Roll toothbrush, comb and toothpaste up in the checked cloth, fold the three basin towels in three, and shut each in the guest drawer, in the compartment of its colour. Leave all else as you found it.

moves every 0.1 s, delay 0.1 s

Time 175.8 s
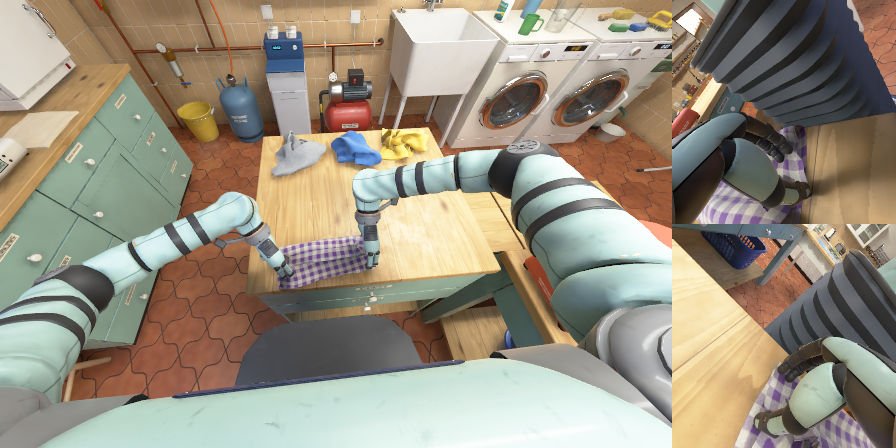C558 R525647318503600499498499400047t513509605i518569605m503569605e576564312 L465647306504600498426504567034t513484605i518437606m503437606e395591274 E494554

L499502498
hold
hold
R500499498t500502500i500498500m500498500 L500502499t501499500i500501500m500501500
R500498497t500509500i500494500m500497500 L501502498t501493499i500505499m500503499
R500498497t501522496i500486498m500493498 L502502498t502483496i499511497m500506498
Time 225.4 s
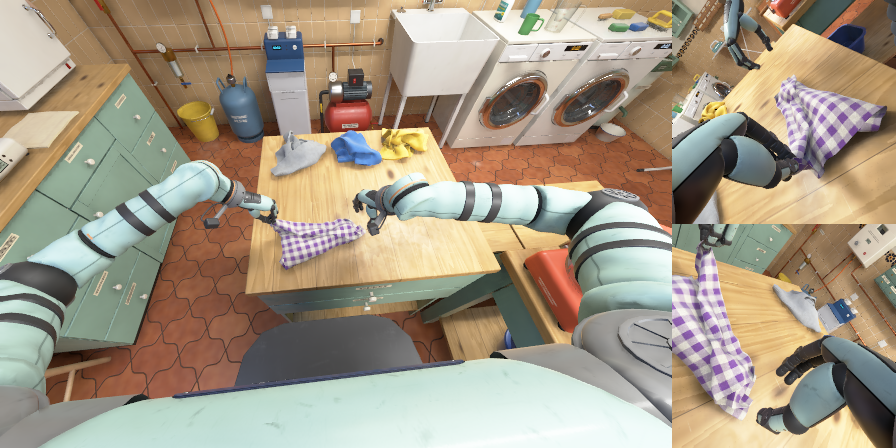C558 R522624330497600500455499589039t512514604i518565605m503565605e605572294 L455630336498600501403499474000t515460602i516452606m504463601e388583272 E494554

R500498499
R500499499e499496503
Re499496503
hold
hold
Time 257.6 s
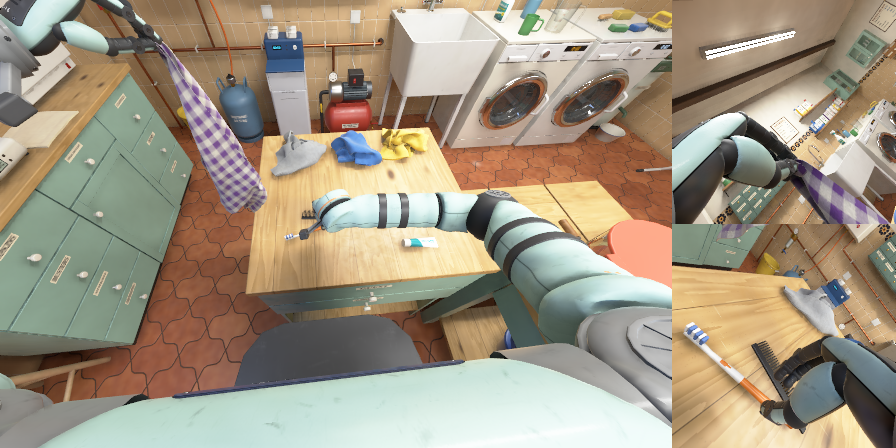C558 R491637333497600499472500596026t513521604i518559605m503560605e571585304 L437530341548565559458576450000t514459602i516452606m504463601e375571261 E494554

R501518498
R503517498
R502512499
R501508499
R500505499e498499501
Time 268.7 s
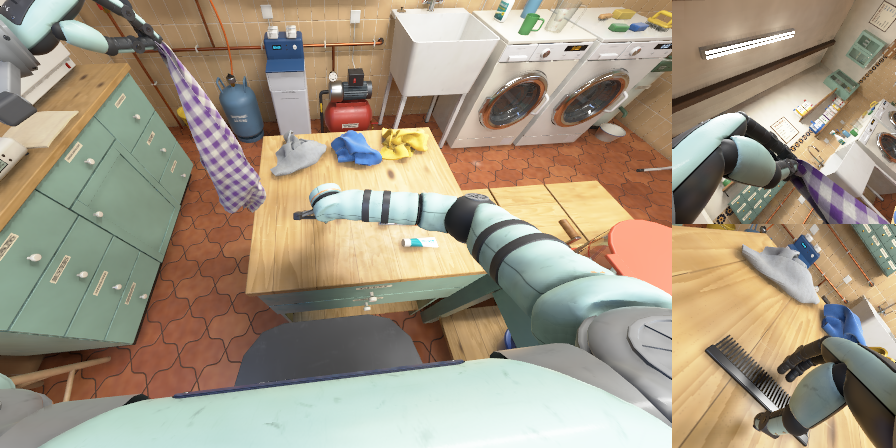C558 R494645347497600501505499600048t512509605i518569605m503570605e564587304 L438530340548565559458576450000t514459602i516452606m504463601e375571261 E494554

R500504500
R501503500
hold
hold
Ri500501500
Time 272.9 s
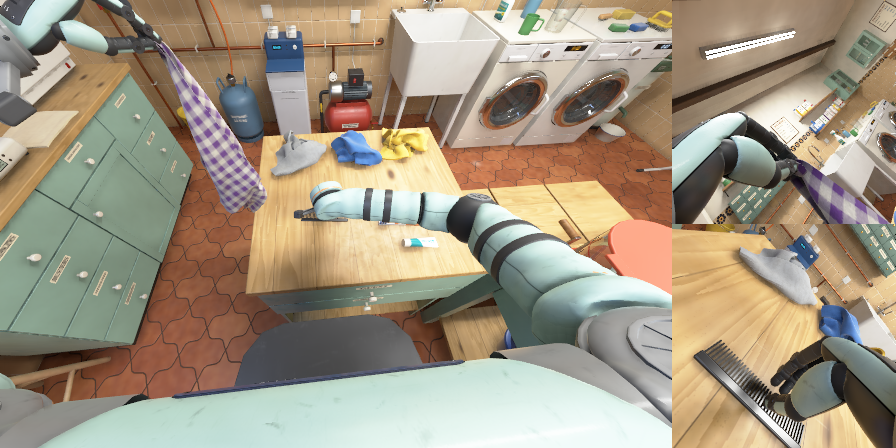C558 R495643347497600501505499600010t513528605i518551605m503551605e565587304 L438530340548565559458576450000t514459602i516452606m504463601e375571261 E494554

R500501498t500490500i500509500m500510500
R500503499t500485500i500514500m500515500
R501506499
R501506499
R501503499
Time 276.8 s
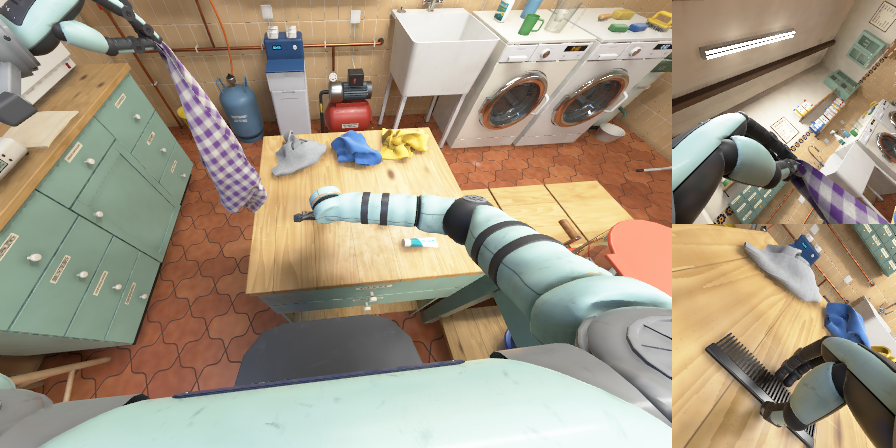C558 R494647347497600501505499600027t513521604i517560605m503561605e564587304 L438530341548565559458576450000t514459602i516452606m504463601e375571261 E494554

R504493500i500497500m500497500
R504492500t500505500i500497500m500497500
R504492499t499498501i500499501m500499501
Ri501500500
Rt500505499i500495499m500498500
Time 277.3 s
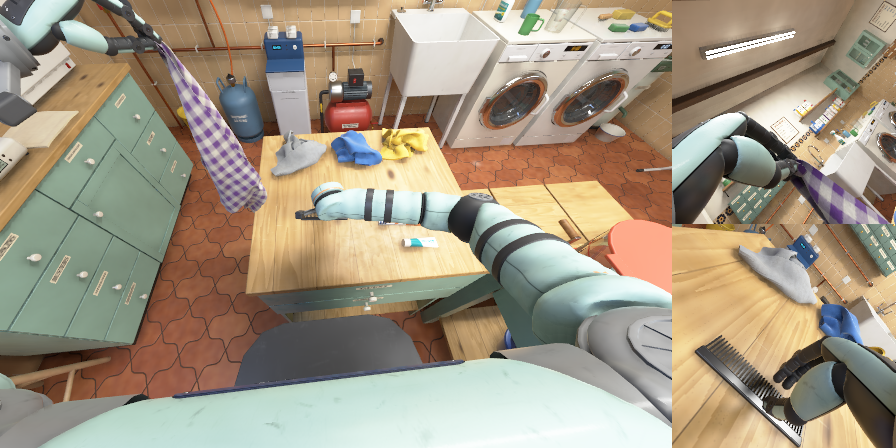C558 R496644347497600501505499600019t513525604i517556605m503558605e566586304 L438530340548565559458576450000t514459602i516452606m504463601e375571261 E494554

Rt500500501i500498500
Rt500503499i500498499
Rt500504499i500498500m500498499
Rt500501500i500503501m500495498
Rt500487503i499513503m501486488
Rt500472502i497528501m501481474
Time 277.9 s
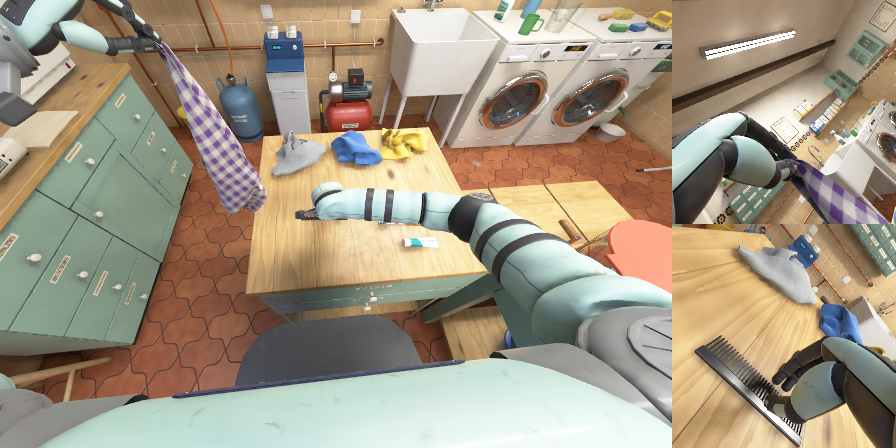C558 R496644347497600501505499600013t513528604i518554605m503554604e566586304 L438530340548565559458576450000t514459602i516452606m504463601e375571261 E494554

Rt500467500i496530499m501485463
Rt500475497m501494470
Rt500483497i498512497m501499485
Ri499505498m501500495
Rm500500497
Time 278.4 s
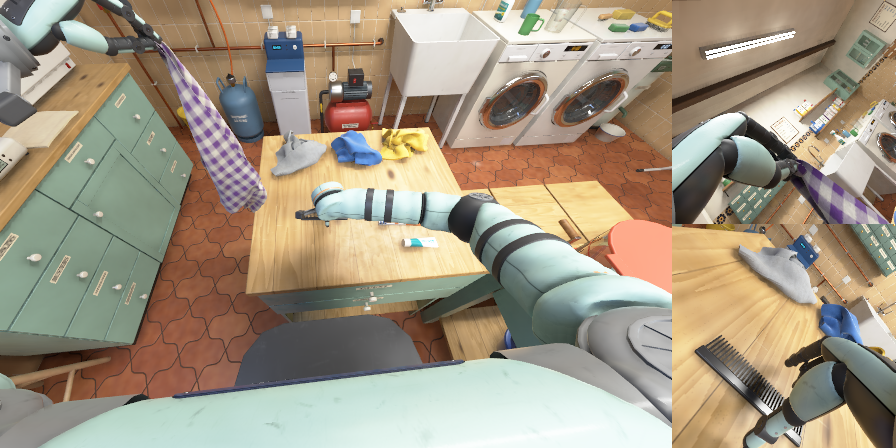C558 R496644347497600501505499600057t513492604i514587605m505537565e566586304 L438530340548565559458576450000t514459602i516452606m504463601e375571261 E494554

hold
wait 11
Rt500504501i500497501
R500499499t500507501i500493501
R499499499t500507502i500491502
R499499499t500510502i500488502m500500498
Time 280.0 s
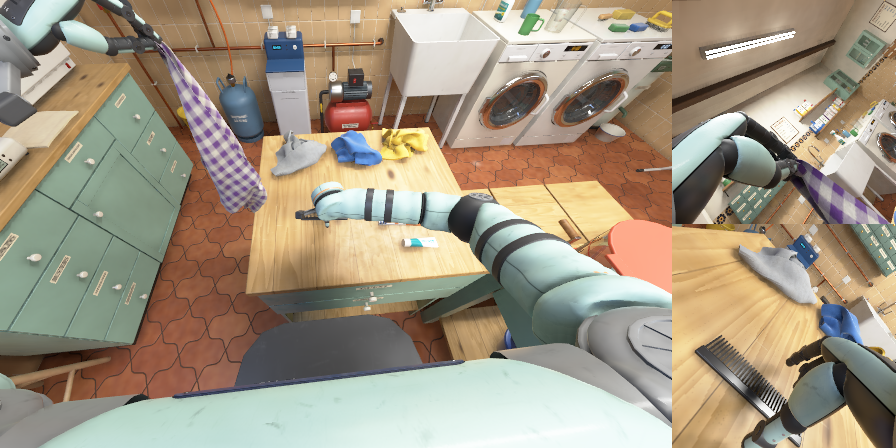C558 R496644347497600501505499600056t513493604i513586604m505537562e566586304 L438530340548565559458576450000t514459602i516452606m504463601e375571261 E494554

R499499499t500503499i500495496m500500501
R499500499t500505495i500497494m500500501
Rt500506489i500500493m500500501
R500499499t499505491i499497492
R500499498t499504492
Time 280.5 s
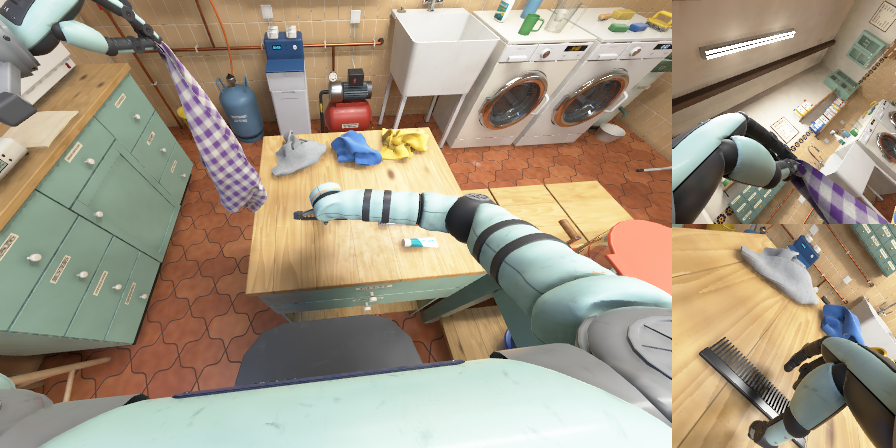C558 R495644347497600501505499600041t513502601i513576600m505537563e565587304 L438530340548565559458576450000t514459602i516452606m504463601e375571261 E494554

R500500498t500504494i500496494
R500506499t500504496i500497497
R500512500t500504500i500496500m500500499
R500511500t500501499i500498498m501500500
R501508499t500502500i500498500m501500500
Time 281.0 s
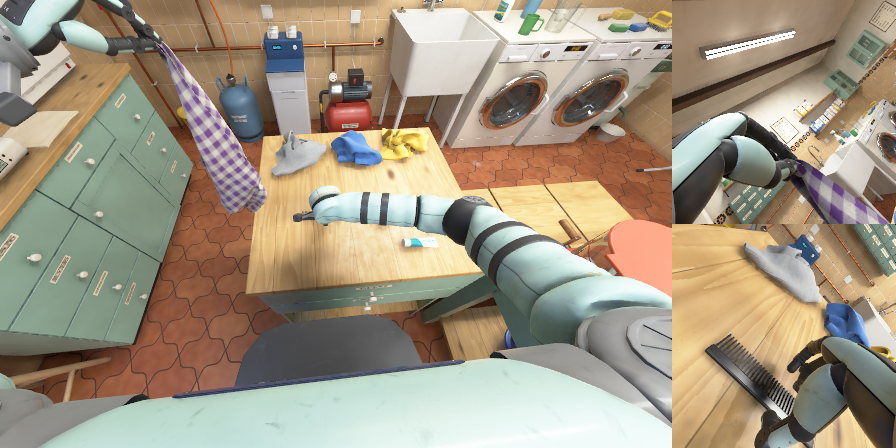C558 R494648347497600501505499600031t513509592i513570593m505537562e564588304 L438530340548565559458576450000t514459602i516452606m504463601e375571261 E494554

R501506499t501506498i501494498m500500498
R501505499t500500499i500500499m499500500
R501503499t500501500i500499499
Rt500505499i500496498m500500498
Rt500503499i500496499
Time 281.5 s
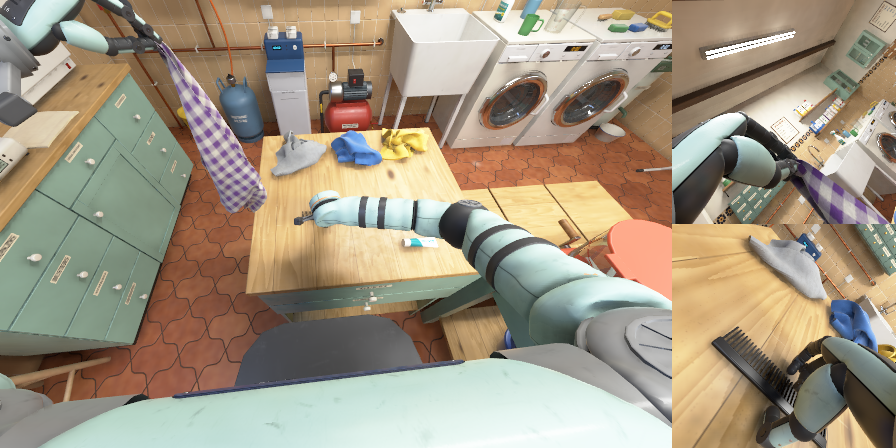C558 R494651348497600501505499600026t513513591i513566591m505537561e563589303 L438530341548565559458576450000t514459602i516452606m504463601e375571262 E494554

Rt500502500i500498500
Rt500496500i499505501m500500503
Rt500494501i499506501m500500503
Rt501503500i500496501
Rt501503500i500496501
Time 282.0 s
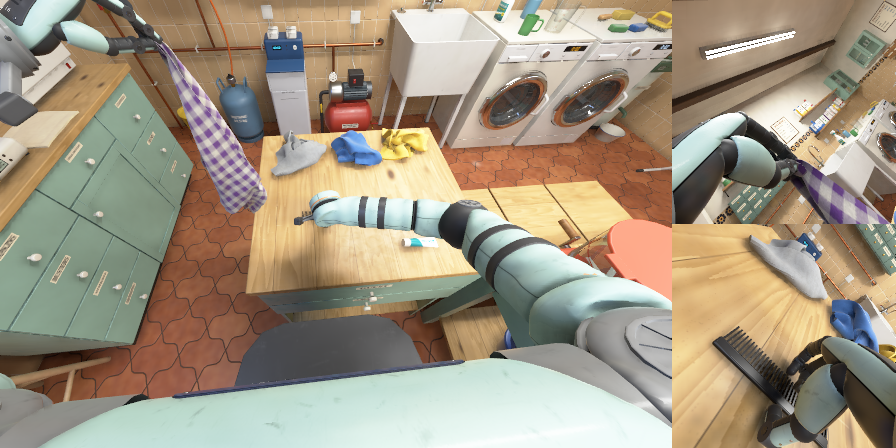C558 R494651348497600501505499600025t512514590i513566591m505537562e563589303 L438530341548565559458576450000t514459602i516452606m504463601e375571262 E494554

hold
Rt501502500i501495500
Rt501502500
hold
Rt500499501i500500501
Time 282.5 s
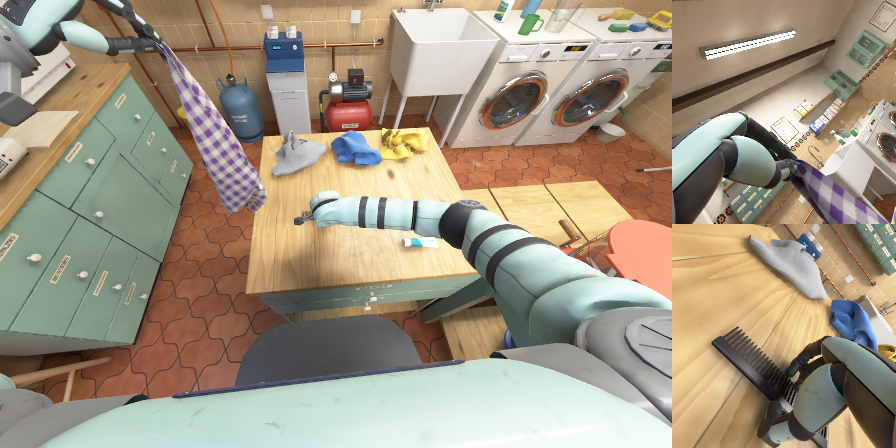C558 R494651348497600501505499600019t513517590i514561591m505537562e563589303 L438530341548565559458576450000t514459602i516452606m504463601e375571261 E494554

Rt500501500i500499500m500500499
Rt500503500i500496500m500500497
hold
Rt501504499i501495499m500500497
Ri501495499m500500497
hold
R501499499
R501495499m500500497e501495503
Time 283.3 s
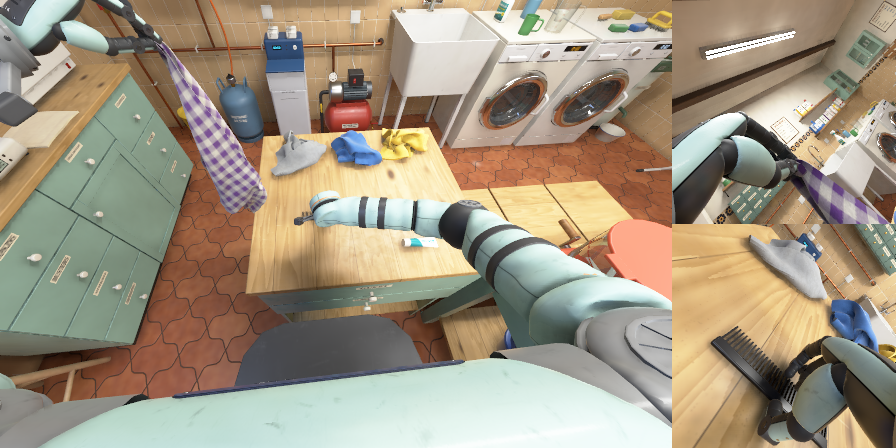C558 R494651348497600501505499600018t514518590i514560591m505537557e563589303 L438530341548565559458576450000t514459602i516452606m504463601e375571262 E494554

R502492499
R504492500
R505493500m500500498
R505493500
R503495500
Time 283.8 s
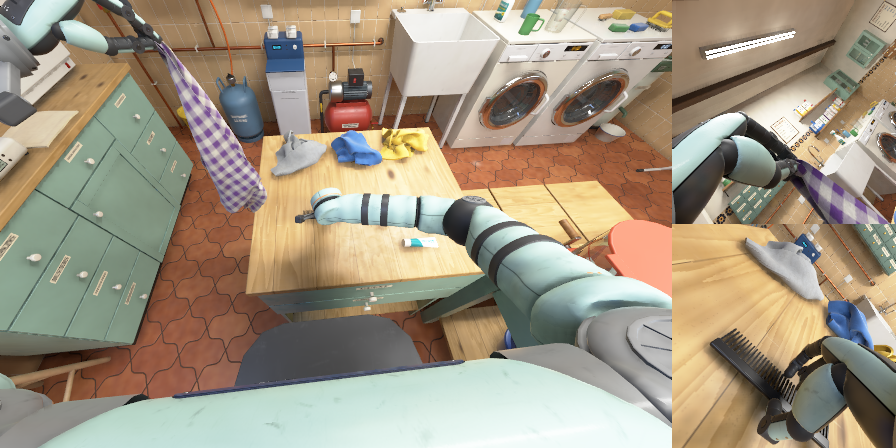C558 R495648348497600501505499600017t514518590i514560591m505537554e565588304 L438530340548565559458576450000t514459602i516452606m504463601e375571261 E494554

hold
R501498499
hold
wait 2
R507497501
R513496502
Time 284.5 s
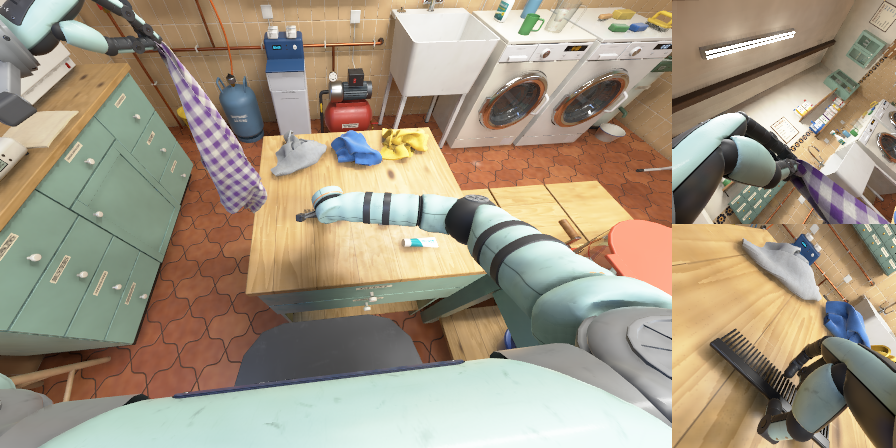C558 R496647348497600501505499600017t514518590i514560591m505537553e565587304 L438530340548565559458576450000t514459602i516452606m504463601e375571261 E494554

R515495502
R517495503
R526497505
R535499506500499500500
R537500506500498500500t499503499m500501499e531490497
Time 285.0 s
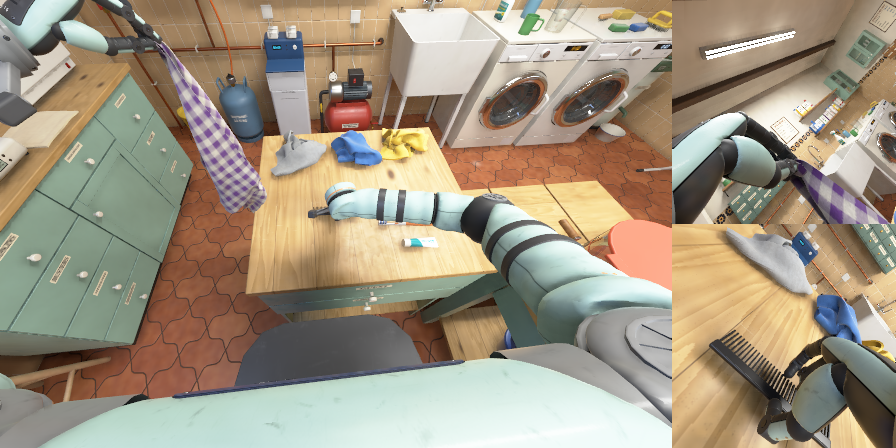C558 R505646350497600501505499600017t514518590i514560591m505537553e574586303 L438530340548565559458576450000t514459602i516452606m504463601e375571261 E494554

R536500506500498500500e528489497
R536498505500498500500e528490494
R536498503500498500500e528490493
R536498504500498500500
R537498505500498500500
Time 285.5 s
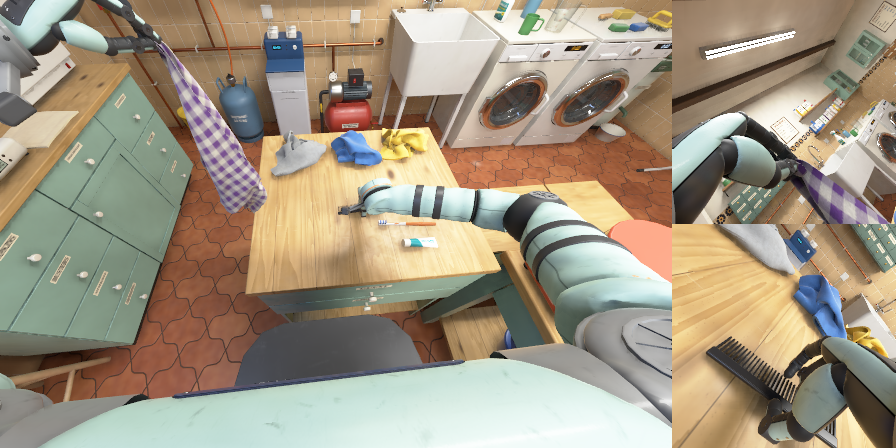C558 R525646353497600501501499600018t514518590i514560591m505538552e590580300 L437530340548565559458576450000t514459602i516452606m504463601e375571261 E494554

R538498506
R538498507499498500500
R537498507
R535499506500499500500e516488492
R526502504e511492495
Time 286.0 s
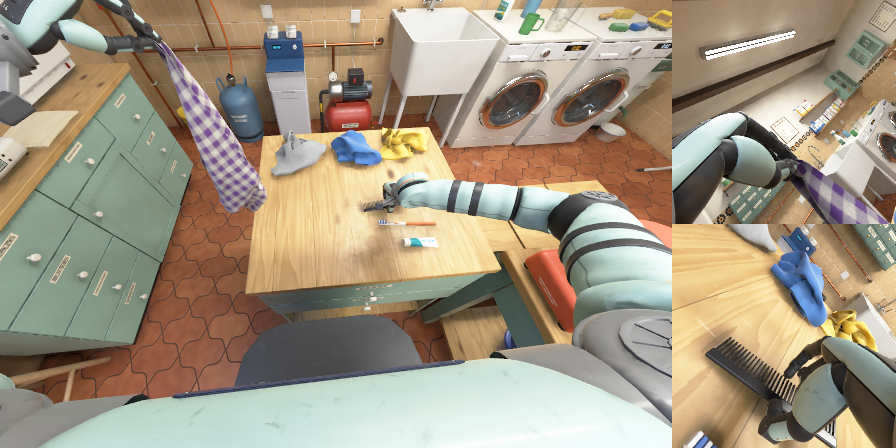C558 R546646356497600500498500600017t514518590i514559591m505538552e603574294 L437530340548565559458576450000t514459602i516452606m504463601e374571261 E494554

R516503502e505497497
R511504500
R510503500
R507504499
R503504499
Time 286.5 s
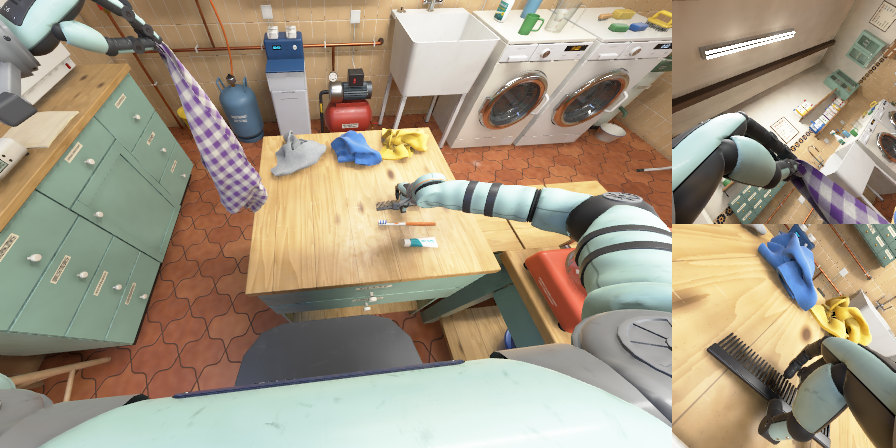C558 R556648358497600500497500600017t514518590i514559591m505538552e607572292 L437530341548565559458576450000t514459602i516452606m504463601e375571261 E494554

R500504499
R500503499
hold
R500501499500499500500
hold
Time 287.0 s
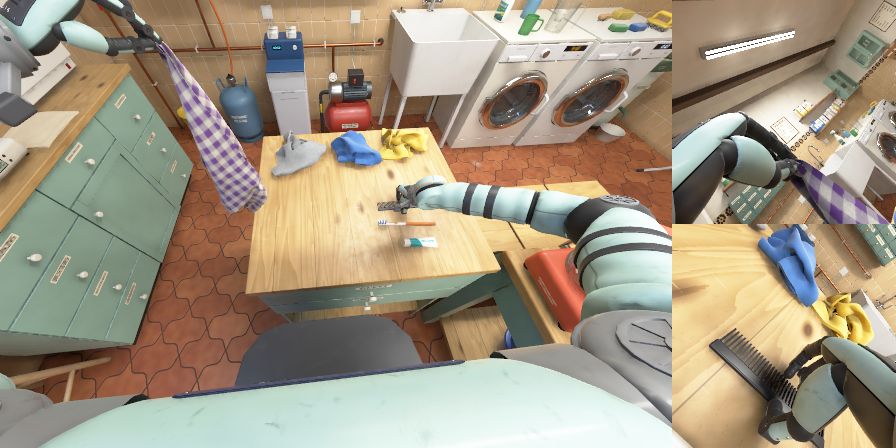C558 R556650358497600501497499600017t514518590i514559591m505538552e607573292 L437530341548565559458576450000t514459602i516452606m504463601e375571261 E494554

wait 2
Rt500501500i500499500
Rt500499500i500501500
Rt500498500
Rt500497500i500502500
Rt500497500i500503500
Rt499494500i499507500m500500502
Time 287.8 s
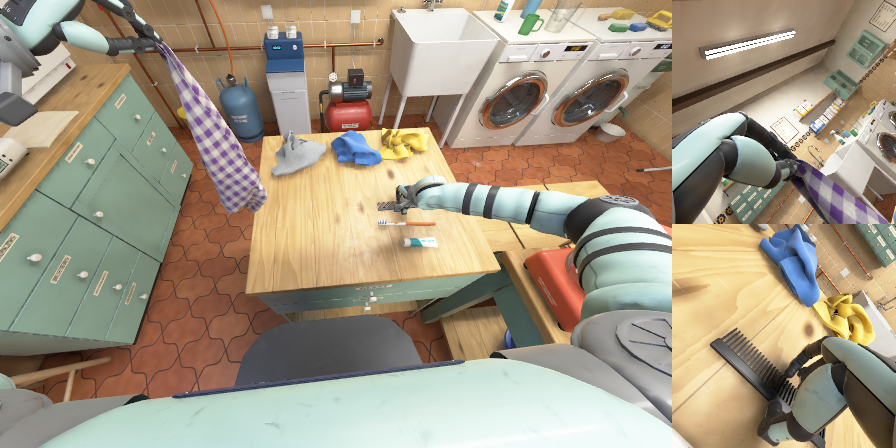C558 R556651358497600500496500600019t514517590i514560591m505538552e607573292 L437530341548565559458576450000t514459602i516452606m504463601e375571261 E494554

Rt498494500i499508500m500499505
hold
Rt500498500m500500505
Rm500500505
Ri500500501
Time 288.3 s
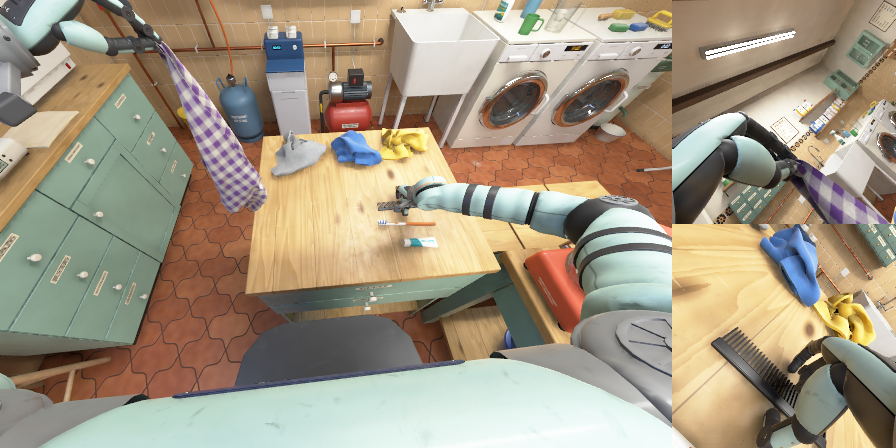C558 R556651358497600500496500600029t512510591i513569591m505537557e607574292 L437530340548565559458576450000t514459602i516452606m504463601e375571261 E494554

Rm500499503
hold
Rm500500501
R500497499i499500500
R500491499
R501484500
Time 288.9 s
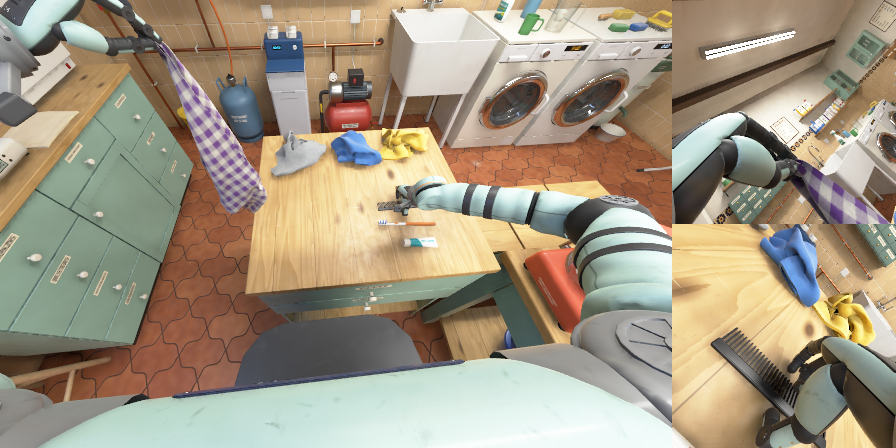C558 R556650358497600500496500600029t513511591i513569592m505537562e607573292 L437530341548565559458576450000t514459602i516452606m504463601e375571261 E494554

R501480499
R500479498501500501500
R497477495504495502500
R495475492507491502500
R495474490508489503500
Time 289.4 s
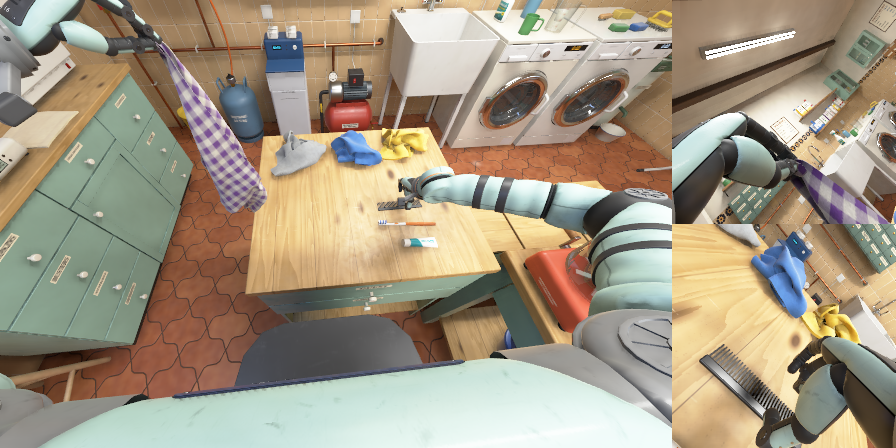C558 R556640357496600503493496600029t513511591i513569591m505537562e611568290 L437530340548565559458576450000t514459602i516452606m504463601e375571261 E494554

R496474490508489503500
R495475491509489503500
R495476491509489503500e511487490
R495475491508489503500
R495475491508488503500
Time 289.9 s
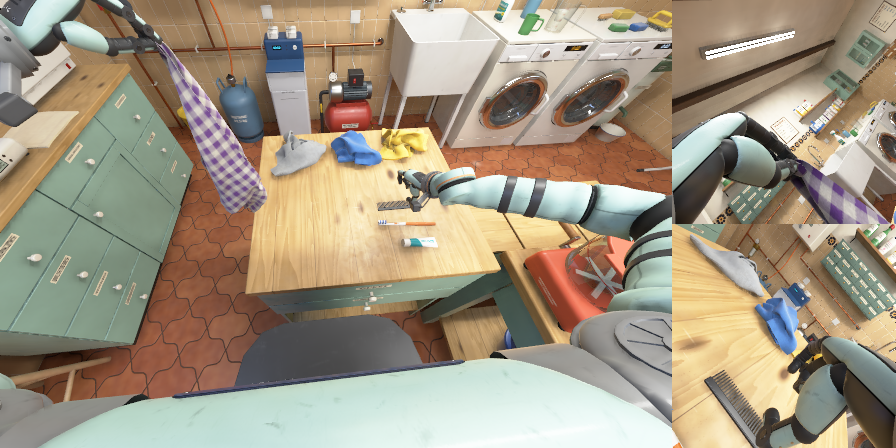C558 R553627353489598518474479594029t513511591i513569591m505537562e618562284 L437530341548565559458576450000t514459602i516452606m504463601e374571261 E494554

R494475491508488503500
R494477492508490503500
R497486495505494502500
hold
hold
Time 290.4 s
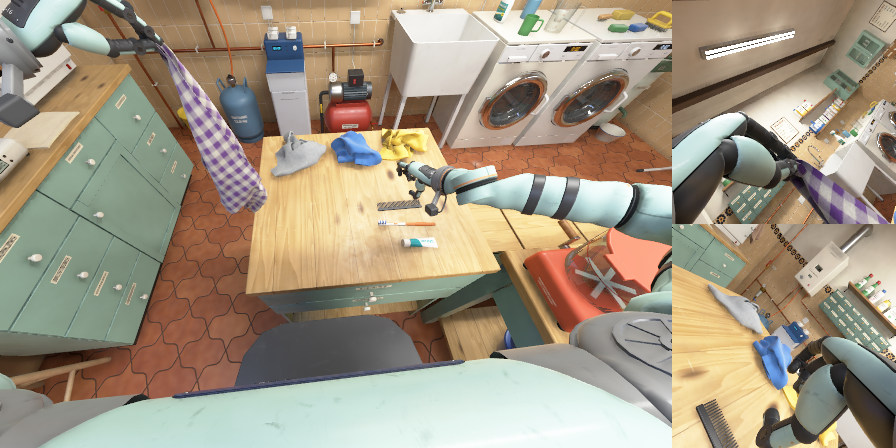C558 R551616350481594529458466584029t513511591i513569591m505537562e622557279 L437530341548565559458576450000t514459602i516452606m504463601e375571261 E494554

R500499499
hold
Rt501498503i500502504m500500504
Rt503493510i501509511m499501518
Rt500486513i502516513m498519536
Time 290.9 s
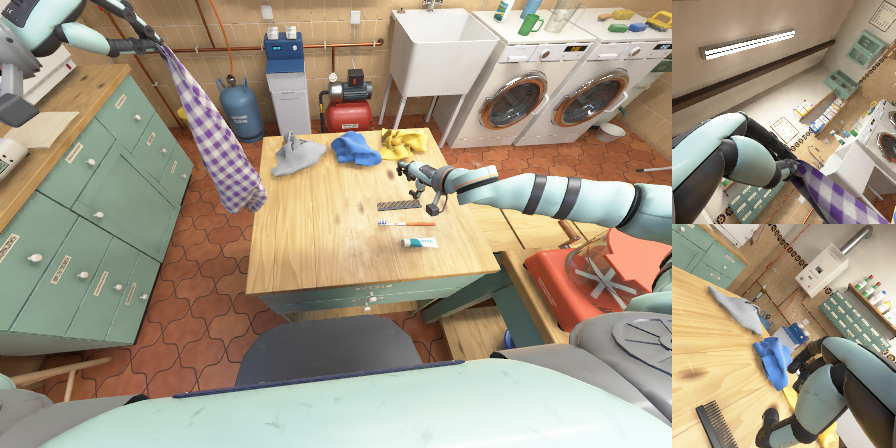C558 R551616350480594529458465584031t513510592i513570594m505536564e623557278 L437530341548565559458576450000t514459602i516452606m504463601e375571261 E494554

Rt498482510i503515509m498546539
Rt499486504i505511502m499546526
Rt499492500m500536509
Rm500518500
Rm500509499
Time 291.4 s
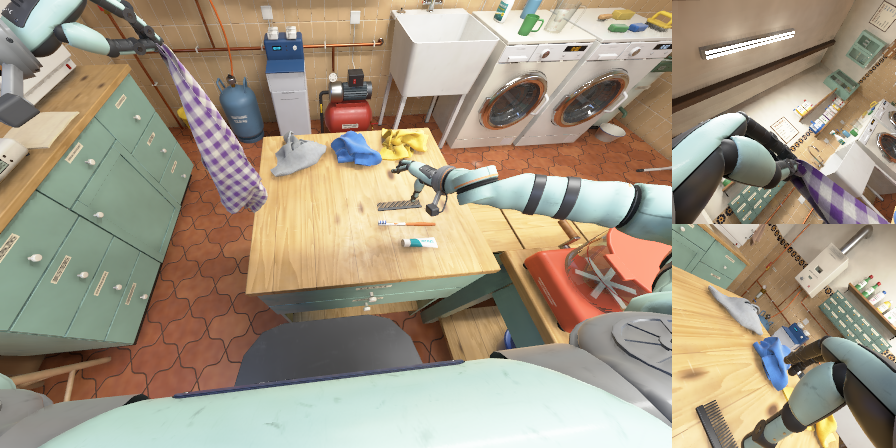C558 R551616350480594529458465584080t513490604i517588605m503583606e623557278 L437530341548565559458576450000t514459602i516452606m504463601e375571261 E494554

hold
R500498498500499501500i500499500m500501500 L502498499
R499493494502496502500t500504501i500497501m500498500 L511497499
R499488489503492503500t500502500i500498500 L521495499
R500486487503490504500t500504501i500499500m500497500 L526493498
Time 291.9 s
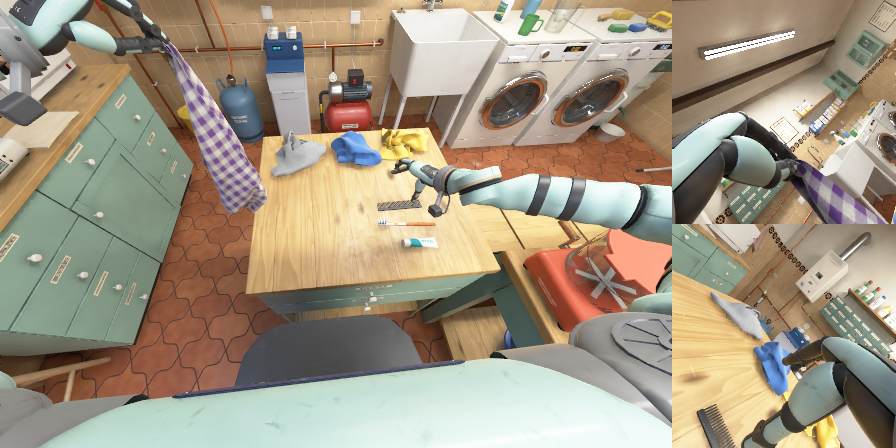C558 R551615348477593530455463581080t513492604i518584606m503588605e623556277 L441530341548565559458576450000t514459602i516452606m504463601e375570262 E494554

R500485487503490504500t500507502i500496501m500496501 L527492498
R499486487503491504500t500502501i500501499m500496500 L526491499
R499487487504491504500t500505501i500504499m500499500 L525490499
R499488488504490503500t500500499m500500499 L525491499
R499488488503490503500t500502500i500502499m500496500 L525492498
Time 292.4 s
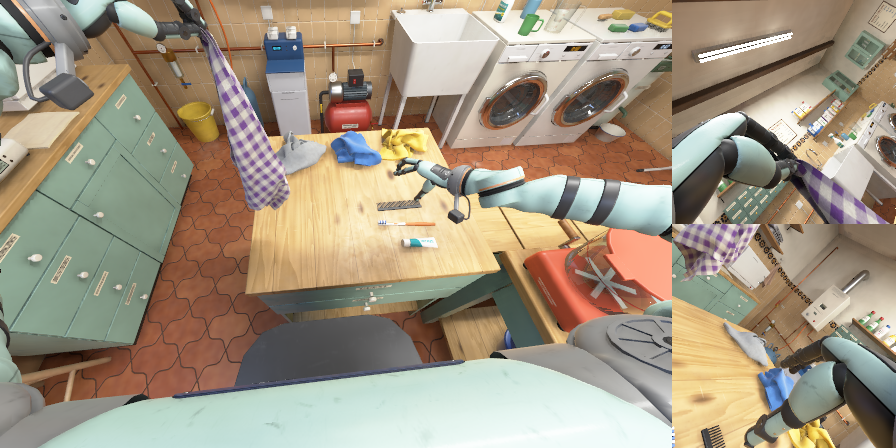C558 R550608342466589531444454569073t513497605i518582607m503584606e627551271 L455526341548566559458576450000t514459602i516452606m504463601e379565272 E494554

R499487488503490504500t500501499i500500499 L525492499e515495522
R499486488503490504500t500503499i500498499m500495500 L526491500e517495523
R498486489503491504500i500497500m500496500 L526491500e517494521
R498487489504491504500t500504500i500496500m500495500 L524492499e517493519
R498487488504490504500i500495500 L524492498
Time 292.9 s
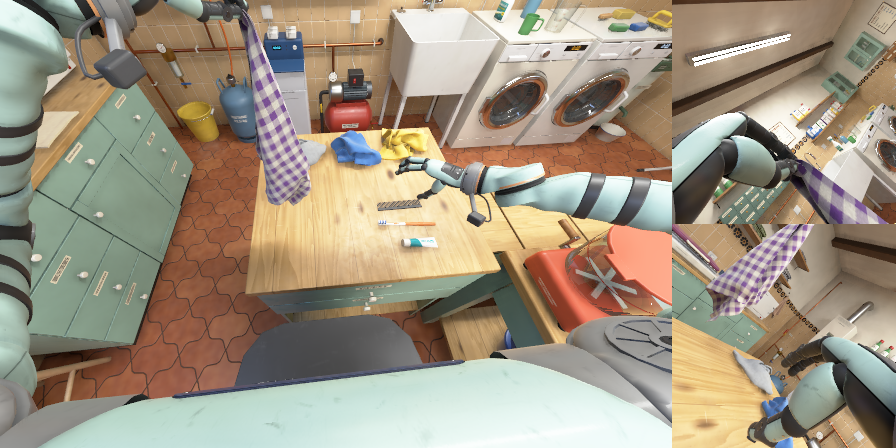C558 R549601337454584529436446555066t513500604i518581606m503579605e629546267 L470522341548566559458576450000t514459602i516452606m504463601e387561284 E494554

R498488488503491503500 L523492498
R499492493501494502500t500502500i500501500m500499500 L514494499
R499497497500498501500t500507500i500499500m500498499
Rt499500500m500500499
Rt500499500m500501500 L498499498
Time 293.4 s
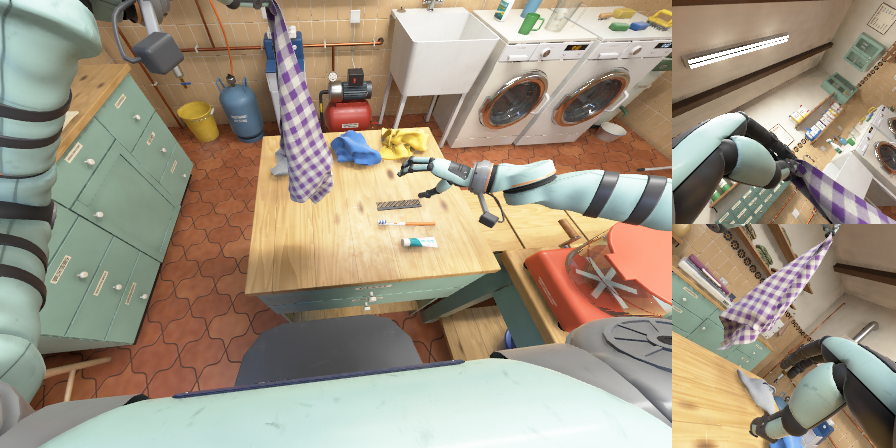C558 R548597333448581526432442546058t513506605i518577606m503575605e629544265 L478519341548566559458576450000t514459602i516452606m504463601e394558290 E494554

R499498499
hold
L499499499
L498499499
hold
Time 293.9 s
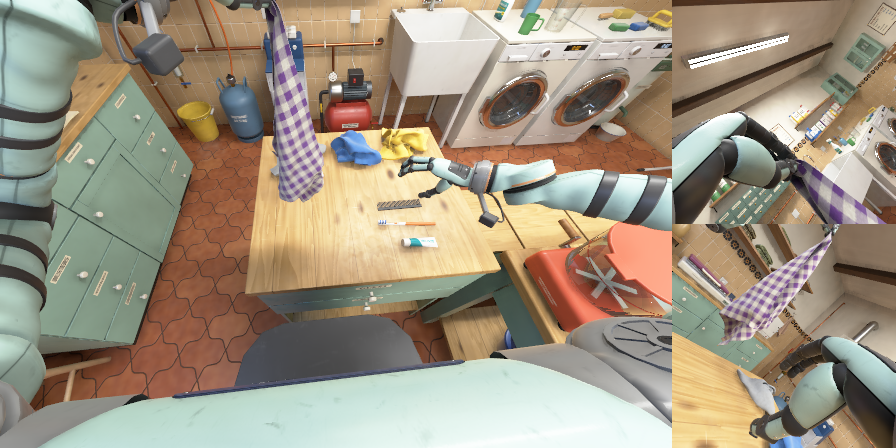C558 R548597333448581526432442546060t513504605i517576605m503576605e629544265 L478520341548565559458576450000t514459602i516452606m504463601e394558290 E494554

hold
hold
hold
hold
hold
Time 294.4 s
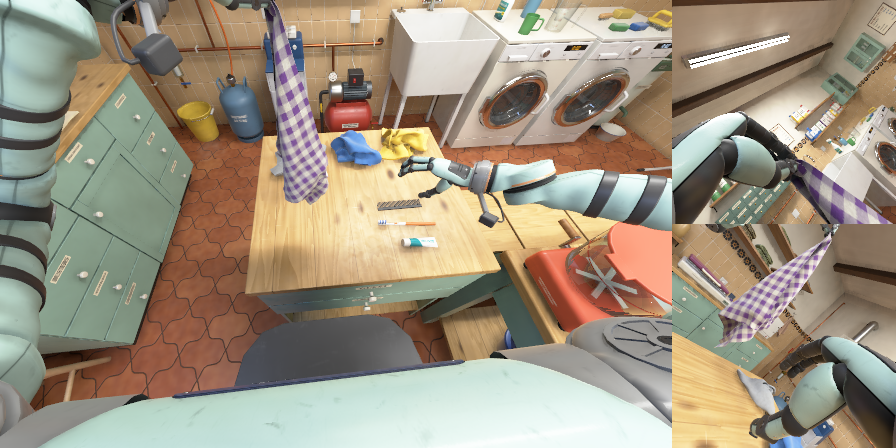C558 R548597333448581526432442546060t513503605i517576605m503576605e629544265 L477520341548565559458576450000t514459602i516452606m504463601e393558290 E494554

hold
hold
hold
hold
hold
